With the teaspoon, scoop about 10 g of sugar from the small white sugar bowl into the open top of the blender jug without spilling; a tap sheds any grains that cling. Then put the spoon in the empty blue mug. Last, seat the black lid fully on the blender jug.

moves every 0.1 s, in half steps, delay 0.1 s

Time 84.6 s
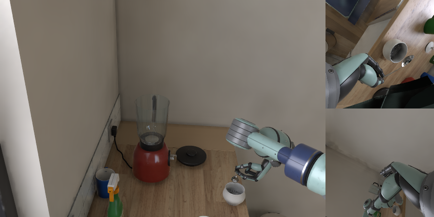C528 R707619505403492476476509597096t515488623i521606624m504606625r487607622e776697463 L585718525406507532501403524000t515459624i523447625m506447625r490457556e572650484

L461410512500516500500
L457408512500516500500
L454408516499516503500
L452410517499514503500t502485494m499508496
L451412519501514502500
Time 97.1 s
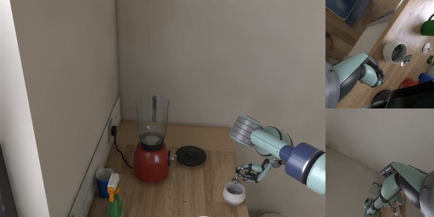C528 R707619505403492476476509597096t515488623i521606624m504606625r487607622e776697463 L586720525405507530502404529000t515459624i523447625m505448625r490457556e575648486

L464418508499514503500
L459412513499514503500e471452475
L458410516500516500500e471452470
L457412516500516500500e471458468
L454416516499514503500
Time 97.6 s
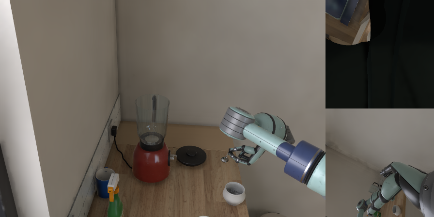C528 R707619505403492476476509597096t515488623i521606624m504606625r487607622e776697463 L576698529410507543506404528000t515459624i523447625m505448625r490457556e563635476

L452416517499514503500
L451420519501512502500
L451422522500512500500
L451422522500512500500
L450424520501512502500
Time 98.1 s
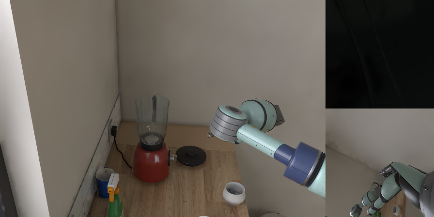C528 R707619505403492476476509597096t515488623i521606624m504606625r487607622e776697463 L563676536416507554510405528000t515459624i523447625m505448625r490457556e553628462

L450426520501514502500e493484483
L448426521501514502500e499482489
L444432523501512502500
L439440526500512500500
L432452530500512500500
